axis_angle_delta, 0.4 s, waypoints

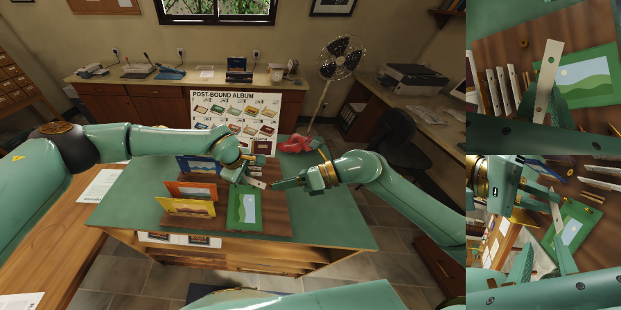R 367 -178 170, 21 81 -56, 57 -56 -60, 32. L 440 -97 118, 8 -39 -92, -76 57 -31, 21. Base. Head -7 46. Camera 124 -10 570, 69 -8 -72, -12 -99 0

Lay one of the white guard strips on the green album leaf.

right position: -2.7 -1.0 -1.2; rotation: -0.24 -0.74 0.62 25.3
left position: -0.9 1.0 -3.5; rotation: 0.51 0.39 0.77 26.1; gripper: 0.0
base: 0.0 0.0 0.0
head: 0.0 0.1
